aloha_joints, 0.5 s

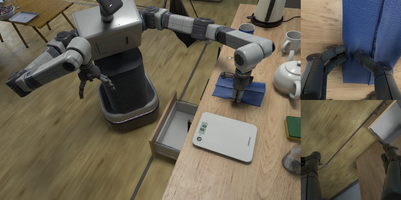R joints 119 45 -64 104 -83 116 151, 563 -172 877, 0 0 -100, 0 100 0, 126, tips 0 -75 146, 12 74 147, -12 74 147. L joints 122 33 -67 34 -112 108 133, 822 406 817, -4 5 -100, -71 70 7, 15, tips 0 14 146, 12 -19 146, -12 -17 146. Torso joints 23. Camera 1327 -98 1576, -65 14 -75, 34 93 -12
[2.135, 0.583, -1.175, 0.596, -1.959, 1.892, 2.323, 0.12, 0.000, 0.014, 0.146, 0.012, -0.019, 0.146, -0.012, -0.017, 0.146, 2.082, 0.791, -1.116, 1.822, -1.440, 2.017, 2.632, 1.00, 0.000, -0.075, 0.146, 0.012, 0.074, 0.147, -0.012, 0.074, 0.147, 0.023]

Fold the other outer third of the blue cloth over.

[2.123, 0.603, -1.181, 0.620, -1.960, 1.898, 2.327, 0.00, 0.000, 0.005, 0.146, 0.012, -0.013, 0.147, -0.012, -0.010, 0.147, 2.085, 0.789, -1.115, 1.819, -1.440, 2.020, 2.632, 1.00, 0.000, -0.075, 0.146, 0.012, 0.074, 0.147, -0.012, 0.074, 0.147, 0.022]
